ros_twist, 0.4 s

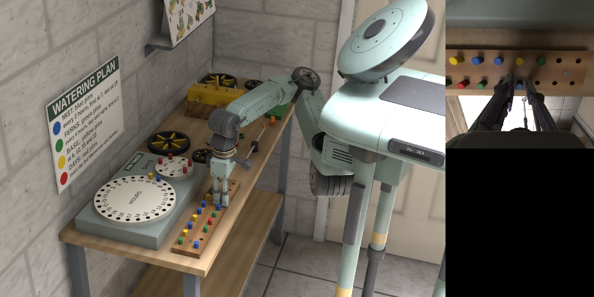R 516 101 41, 0 0 -100, 25 -97 0, 22. Base. Camera -244 1309 1045, 46 -73 -51, -84 -54 2

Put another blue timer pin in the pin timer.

twist: {linear: {x: 0.002, y: -0.002, z: -0.009}, angular: {x: 0.00, y: 0.00, z: 0.00}}
gripper: {position: 0.022}
cmd_vel: {linear: {x: 0.000, y: 0.000}, angular: {z: 0.000}}
